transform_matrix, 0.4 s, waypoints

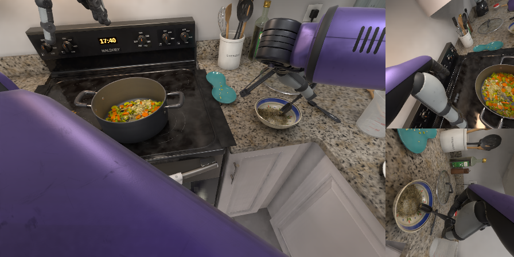R 815 44 136, 37 -64 -68, 86 51 -1, 0, tips 30 63 196, 31 99 198, 11 79 109, -17 75 98, -39 73 89. L 462 751 312, 0 0 -100, -100 0 0, 168, tips 26 19 216, 37 -182 218, 7 -183 219, -22 -184 213, -49 -181 180. Camera 120 47 548, 56 40 -73, 57 -82 -1
right matrix: -0.352 0.860 0.369 0.815 0.580 0.510 -0.636 0.044 -0.735 -0.010 -0.678 0.136; gripper: 0.000; thumb: 0.030 0.063 0.196; index: 0.031 0.099 0.198; middle: 0.011 0.079 0.109; ring: -0.017 0.075 0.098; little: -0.039 0.073 0.089
left matrix: 0.002 -1.000 -0.002 0.462 -1.000 -0.002 0.003 0.751 -0.003 0.002 -1.000 0.312; gripper: 0.168; thumb: 0.026 0.019 0.216; index: 0.037 -0.182 0.218; middle: 0.007 -0.183 0.219; ring: -0.022 -0.184 0.213; little: -0.049 -0.181 0.180

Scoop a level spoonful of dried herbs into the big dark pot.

right matrix: -0.335 0.864 0.376 0.815 0.592 0.503 -0.629 0.044 -0.733 0.012 -0.680 0.122; thumb: 0.031 0.068 0.193; index: 0.032 0.094 0.196; middle: 0.011 0.079 0.110; ring: -0.018 0.076 0.099; little: -0.038 0.073 0.089
left matrix: 0.001 -1.000 -0.002 0.462 -1.000 -0.001 0.003 0.750 -0.003 0.002 -1.000 0.312; thumb: 0.026 0.018 0.216
